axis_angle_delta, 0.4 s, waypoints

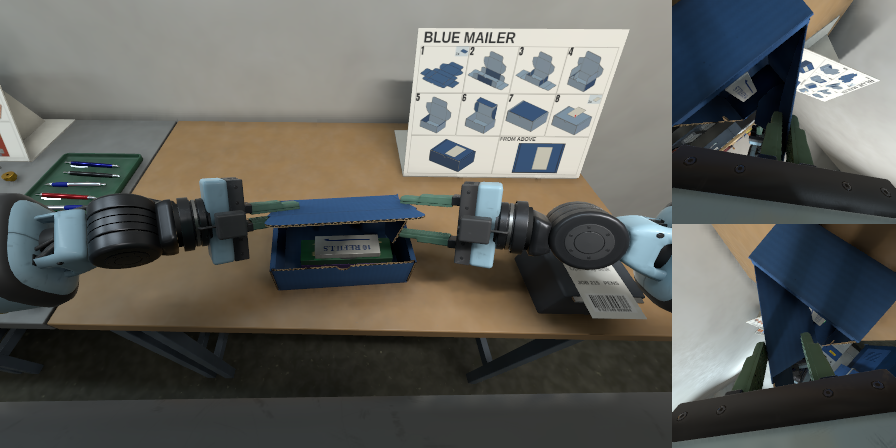R 457 -118 980, 39 87 -30, -61 -1 -79, 42. L 465 66 986, 40 -86 -30, 61 1 79, 7. Base. Head -1 52. Camera 184 -1 1316, 61 -1 -79, -1 -100 0

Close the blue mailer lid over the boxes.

right position: -0.3 0.0 -0.5; rotation: 0.03 -1.00 -0.01 3.4; gripper: 4.2
left position: -0.3 0.0 -0.5; rotation: -0.01 -1.00 0.04 3.1; gripper: 0.5
base: 0.0 0.0 0.0
